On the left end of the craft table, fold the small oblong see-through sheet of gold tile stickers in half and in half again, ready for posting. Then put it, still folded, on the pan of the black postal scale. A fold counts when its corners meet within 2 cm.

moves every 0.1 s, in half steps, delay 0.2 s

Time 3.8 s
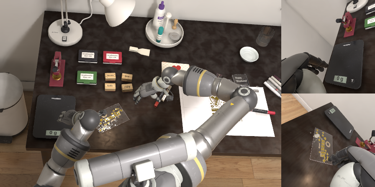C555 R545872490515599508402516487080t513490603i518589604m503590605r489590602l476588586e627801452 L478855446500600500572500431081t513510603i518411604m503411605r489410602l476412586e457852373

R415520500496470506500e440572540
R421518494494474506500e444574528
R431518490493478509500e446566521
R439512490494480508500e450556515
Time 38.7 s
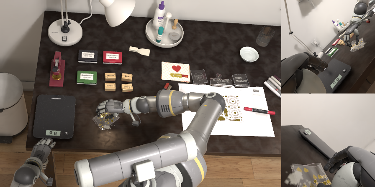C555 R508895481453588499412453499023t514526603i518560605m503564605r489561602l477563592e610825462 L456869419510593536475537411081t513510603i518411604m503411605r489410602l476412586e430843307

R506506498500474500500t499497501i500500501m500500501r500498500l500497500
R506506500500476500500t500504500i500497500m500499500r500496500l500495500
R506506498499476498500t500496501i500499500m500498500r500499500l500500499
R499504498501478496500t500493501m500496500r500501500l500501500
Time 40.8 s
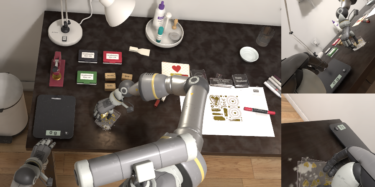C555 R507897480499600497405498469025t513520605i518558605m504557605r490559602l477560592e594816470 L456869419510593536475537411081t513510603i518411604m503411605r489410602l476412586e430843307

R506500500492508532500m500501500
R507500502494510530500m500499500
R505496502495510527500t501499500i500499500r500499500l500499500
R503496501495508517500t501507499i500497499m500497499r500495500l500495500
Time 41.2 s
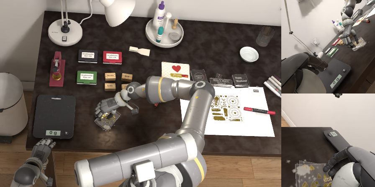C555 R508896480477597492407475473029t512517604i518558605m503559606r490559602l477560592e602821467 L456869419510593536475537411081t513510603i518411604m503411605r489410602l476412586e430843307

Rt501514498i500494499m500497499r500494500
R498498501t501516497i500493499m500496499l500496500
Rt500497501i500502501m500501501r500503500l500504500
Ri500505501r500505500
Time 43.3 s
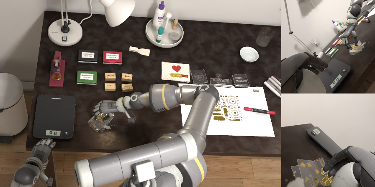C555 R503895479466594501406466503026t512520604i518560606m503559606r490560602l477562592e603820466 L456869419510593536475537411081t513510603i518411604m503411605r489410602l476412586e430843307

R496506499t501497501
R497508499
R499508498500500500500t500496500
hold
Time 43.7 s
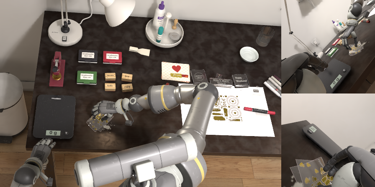C555 R502896479466594502406466507026t513521604i518560606m503559606r490560602l477562592e602819467 L456869419510593536475537411081t513510603i518411604m503411605r489410602l476412586e430843307

hold
Rt501495501
Lt508496501i500497499m500499500
Rt501494501 Lt533475500i501490495m500490498r500496499l500499500
Lt549450488i503477486m500482496r498486494l497496498
Lt540430470i504473480m500468485r497481490l494490493
Rt500493501 Lt505427460r497479487l491486488
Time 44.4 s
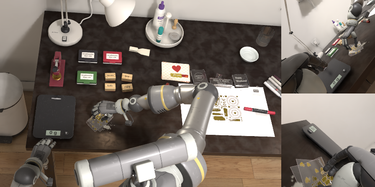C555 R502896479466594502406466507026t513521604i518560606m503559606r490560602l477562592e602819467 L456869419510593536475537411080t535497605i518406602m503404604r489407602l476412586e430843307

Lt485449470i502490491m500485489r498487491
Lt486476484i501496495m500492492r499490492l496493492
Lt491492496i501499499m500498498r499495496l498498498
Rt501493502 Lt496502505i501508507m500527516r500511507l500503503
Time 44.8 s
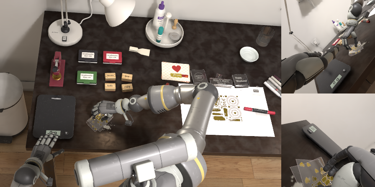C555 R502896479466594502406466507026t513520604i518560606m503559606r490560602l477562592e602819467 L456869419510593536475537411027t554419566i522383586m503376590r486385588l468399575e430843307

Rt501492502 Lt492509511i502517513m501574511r503555516l503527515
Lt485515514i502520514m501588474r506583489l511561504
Lt482514510m501560449r505568454l514565474
Lt485510505i501508504l507541460
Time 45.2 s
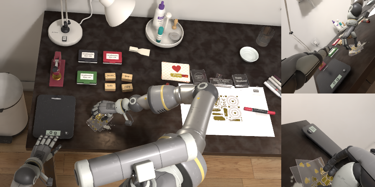C555 R502895479466594502406466507027t513520605i518560606m503559606r490560602l477562592e602819467 L456869419510593536475537411000t545421572i524394595m504427605r487418602l470415586e430843307

Lt491503500i500506503m500501483l504510470
Rt500491500 Lt497503500m500499495l502499487
Lr500499496l501499495
L513502512498498501500m500500499l501499497
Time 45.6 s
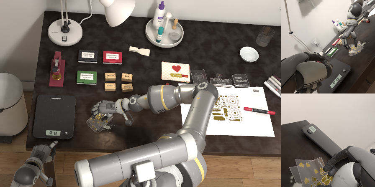C555 R502895479466594502406466507027t513520605i518560606m503559606r490560602l477562592e602819467 L456869419510593536475537411000t527432579i524407602m504466555r492469552l481469549e430843307

L533504528494494500500
L552510545490492501500
R502508499 L564516556488490502500
L570524560488490502500
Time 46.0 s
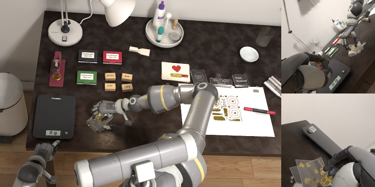C555 R502895479466594502406466507027t513519604i518560606m503559606r490560602l477562592e602819467 L462870425508594532478533408000t527434579i524408602m504466554r492468550l482468546e431848315

L571530562488490502500e533540592
Rt500491501 L568538561488490502500
L567544559488490502500
L564550556488490502500
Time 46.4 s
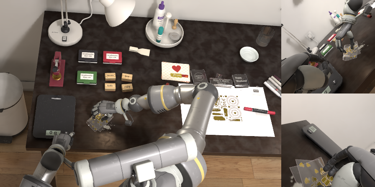C555 R502895479466594502406466507027t513519604i518560606m503559606r490560602l477562592e602819467 L478877438505597524485524404000t527434579i524408602m504466554r492468550l482468546e439857335

L558554551491490503500
L549556542492492503500
L539554533494494502500
L527550522496496501500
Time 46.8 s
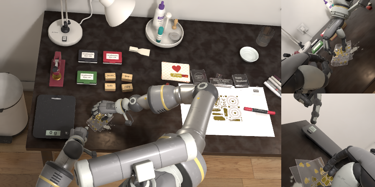C555 R502895480466594502406466507027t513519604i518560606m503559606r490560602l477562592e602819467 L489887448502599517491517402000t527434579i524408602m504466554r492468550l482468546e451864350

L516544516
Rt499490502 L507530508498498501500
hold
Rt499490501
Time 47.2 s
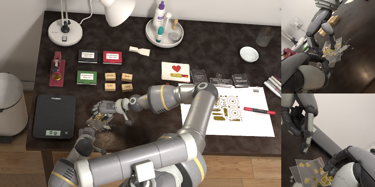C555 R502895479466594502406466507027t513519604i518560606m503559606r490560602l477562592e602819467 L495897452501599514493514401000t527434579i524408602m504466554r492468550l482468546e457867353

hold
hold
L501506502
L501514504
L501516504e498498501
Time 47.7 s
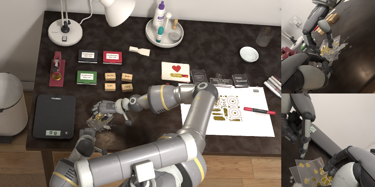C555 R502895479466594502406466507027t513519605i518560606m503559606r490560602l477562592e602819467 L495898452501599514494514401000t527434579i524408602m504466554r492468550l482468546e457868353

L499514503e496498499
Li500499499e499500498
hold
hold
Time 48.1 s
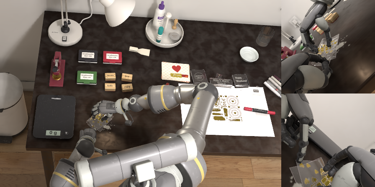C555 R502895479466594502406466507028t512519605i518560606m503559606r490560602l477562592e602819467 L495900452501599515494515401000t527434579i524407602m504466554r492468550l482468546e457867353

Rt500490500 L500506500i500501500
hold
R502506499 Li499502501
R502500499
R499494498500502500500
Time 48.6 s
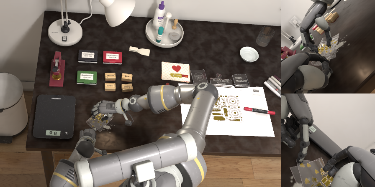C555 R502895479466594502406466507030t512517604i518560606m503559606r490560602l477562592e602819467 L495900453501599515494515401000t527434579i524406601m504466554r492468550l482468546e457868353

R497490499500504500500t500491501
R496490499500506500500t500505500i500497499m500498499r500496500l500497500 Li500503502
R494490500500510500500t501515498i500494499m500496499r500493500l500493500
R491492499500514500500t501521496i500492498m500495498 Li500504502
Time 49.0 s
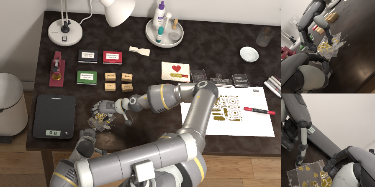C555 R502893479466594503406466509036t512510605i518559605m503559605r490559602l477561592e602816468 L495900453501599515494515401000t527434579i524406601m504466554r492468550l482468546e457868353

R489496500500518500500t500503500i500503500m500502500r500498500l500498500
R491500499500516500500r500506500l500506500 Li499504501
R496506499500512500500i500506501
R498510501
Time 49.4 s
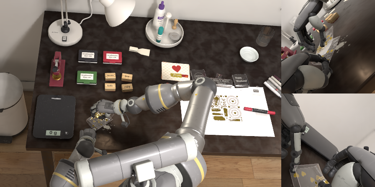C555 R500892479467594508409466521025t513521604i518559605m503559605r489557602l476559592e599813469 L495900453501599515494515401000t527434579i524407602m504466554r492468550l482468546e457868353

R497510499
R498508501t500499500
Li499504501
R500502500 Li499505501
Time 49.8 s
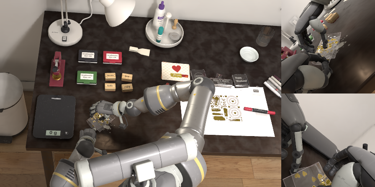C555 R499894479467594508409466523027t512520604i518560605m503559605r489560602l476562592e598814469 L495900453501599515494515401000t527434579i524407602m504466554r492468550l482468546e457868353

hold
Li500505502
Li500505502
L499502498
L499496498
L504490499
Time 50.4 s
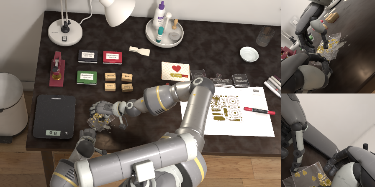C555 R499894479467594508409466523027t512519604i518560605m503559605r489560602l476562592e598814469 L495900453501599515494515401000t527434579i524408602m504466554r492468550l482468546e457867353

L513486500i500502501
L522490501i500498500
L523498500i500496499
L522506501
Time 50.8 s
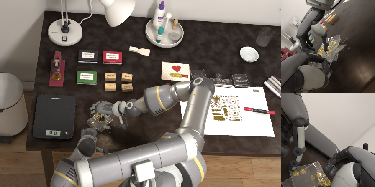C555 R499894479467594508409466523027t512519604i518560605m503559605r489560602l476562592e598814469 L498898453501599514494514401000t527434579i524411603m504466554r492468550l482468546e458867354

L515512501i500498499
L506516500
L500514500
L500510500
